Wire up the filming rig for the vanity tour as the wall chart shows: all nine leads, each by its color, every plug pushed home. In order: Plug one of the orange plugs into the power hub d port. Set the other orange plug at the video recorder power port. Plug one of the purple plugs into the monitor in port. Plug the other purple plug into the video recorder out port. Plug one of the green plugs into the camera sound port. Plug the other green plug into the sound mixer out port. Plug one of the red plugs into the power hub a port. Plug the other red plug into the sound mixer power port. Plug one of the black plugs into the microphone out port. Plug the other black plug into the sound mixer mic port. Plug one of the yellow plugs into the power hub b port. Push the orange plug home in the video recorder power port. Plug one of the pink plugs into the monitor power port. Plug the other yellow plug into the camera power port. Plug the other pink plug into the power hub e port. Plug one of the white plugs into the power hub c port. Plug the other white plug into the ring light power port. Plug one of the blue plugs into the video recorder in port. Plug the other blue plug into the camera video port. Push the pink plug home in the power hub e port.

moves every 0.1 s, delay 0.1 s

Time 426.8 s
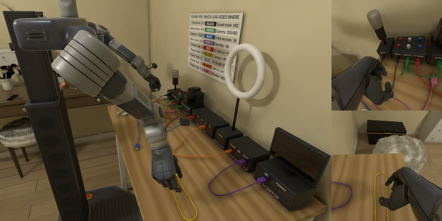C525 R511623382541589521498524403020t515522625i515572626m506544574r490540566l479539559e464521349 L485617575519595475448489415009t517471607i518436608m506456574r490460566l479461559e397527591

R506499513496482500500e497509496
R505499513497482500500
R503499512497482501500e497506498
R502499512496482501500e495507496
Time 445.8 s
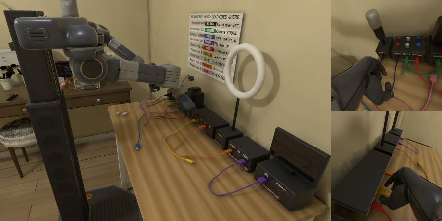C525 R537625505535592516537502407013t515527624i516567626m506543574r490540565l479539560e502555451 L485617575518595474446488417009t517471607i518436608m506456574r490460566l479461559e397526591

R493497516
R494500515
R496502511
R497503506
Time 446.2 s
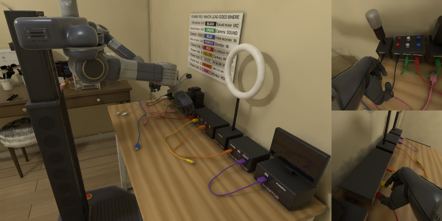C525 R535625512535592516537502407013t515527624i516567626m506543574r490540566l479539560e497555457 L485617576518595474446488417009t517471607i518436608m506456574r490460566l479461559e397526591

R498502503
hold
hold
R499499499
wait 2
R500501499
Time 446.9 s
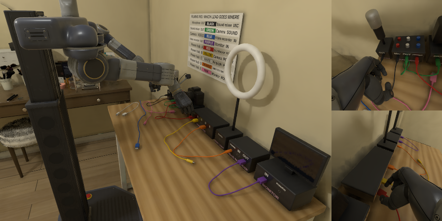C525 R535625513535592516537502407013t515527624i516567626m506543574r490540566l479539560e496555459 L485617575518595474446488417009t517471607i518436608m506456574r490460566l479461559e397526591

R500504499
R499507499
R499509499
R499508499
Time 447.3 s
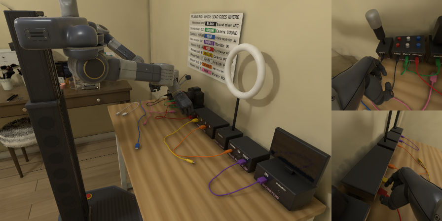C525 R535628513535592516537502407013t515527624i516567626m506543574r490540566l479539560e495557460 L485617575518595474446488417009t517471607i518436608m506456574r490460566l479461559e397526591

R499505499
R499502499
hold
hold
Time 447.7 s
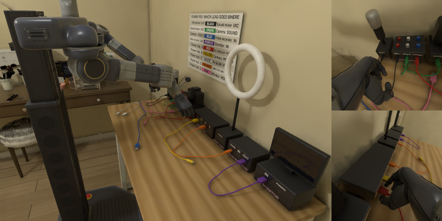C525 R535630513535592516537502407013t515527624i516567626m506543574r490540566l479539560e495558460 L485617575518595474446488417009t517471607i518436608m506456574r490460566l479461559e397526591

Rt500503500i500494499
Rt500504501i500494500
Ri500494500
Rt499504500i500495500
Rt500502499i500498499
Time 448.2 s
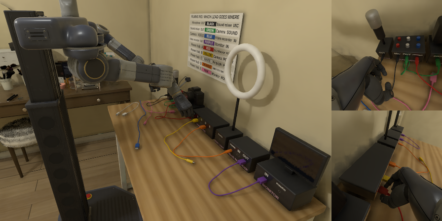C525 R535630513535592516537502407008t515530625i515562626m506543574r490540566l479539560e495558460 L485617575518595474446488417009t517471607i518436608m506456574r490460566l479461559e397526591

Rt501513496i502487496m500500498r500501499l500500499
Rt502524491i504477490m500500497r500500497l501500497
Rt504531487i506470486m500500497
Rm500500497r500500497l501501497
Rt503529488m500500497r500500497l501500497
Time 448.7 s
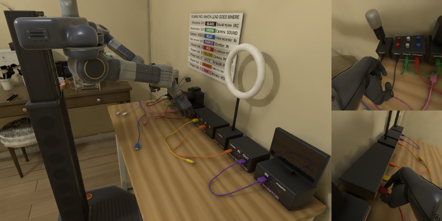C525 R535630513535592516537502407004t516532624i516560625m506543572r490540563l479539557e495558460 L485617575518595474446488417009t517471607i518436608m506456574r490460566l479461559e397526591

Rm500500497
Rm500500497r500500497l500500498
R501499498501499500500
R502499498m500500497r500501497l500501498
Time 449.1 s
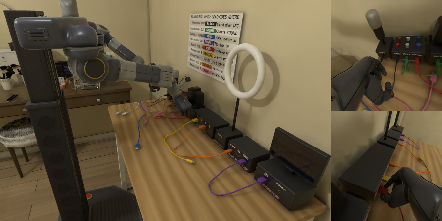C525 R535630513535592516537502407004t516532624i516560625m506544568r490540560l479539554e495558460 L485617575518595474446488417009t517471607i518436608m506456574r490460566l479461559e397526591

R503499498500499500500
R504499498m500500497r500501498l500501498
R505499499
R506499500
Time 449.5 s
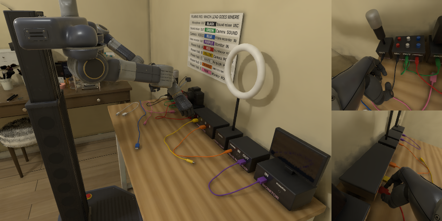C525 R535630513534593516538502408004t513533624i516560625m506544565r490541557l479541552e495557459 L484617575518595474446488417009t517471607i518436608m506456574r490460566l479461559e397526591

R506499501t507529488m500501498r500501499l500501499
R506500502
R505500502501500499500
Rt510528488r500502499
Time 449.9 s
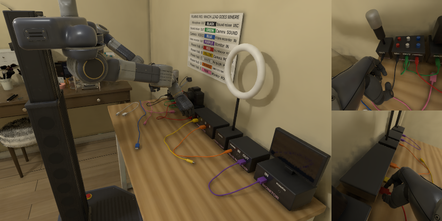C525 R536630513534593516538502407004t510533623i515560625m507545563r490542556l478542551e495557460 L484617575518595474446488417009t517471607i518436608m506456574r490460566l479461559e397526591

hold
hold
R505500502501502499500
R506500503501504499500t511528488
